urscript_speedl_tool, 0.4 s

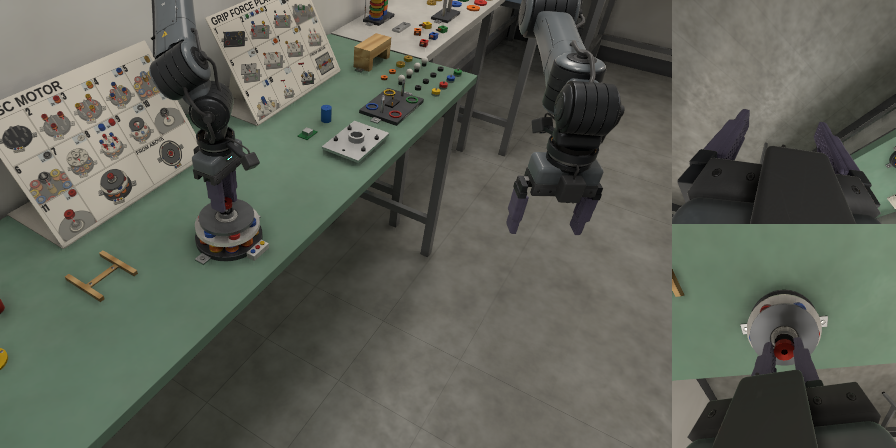R -205 685 863, 0 100 0, 47 0 88, 28. L 354 570 674, 0 100 0, -100 0 0, 94. Base. Camera 788, 2 65 76, 100 -3 0

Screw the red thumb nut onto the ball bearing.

speedl(in_tool([-0.002, 0.000, 0.004, 0.00, 0.00, 0.00]), a=5) # right
rq_move(195) # right
speedl(in_tool([0.000, 0.000, 0.000, 0.00, 0.00, 0.00]), a=5) # left
rq_move(0) # left
set_base([0.000, 0.000, 0.000])
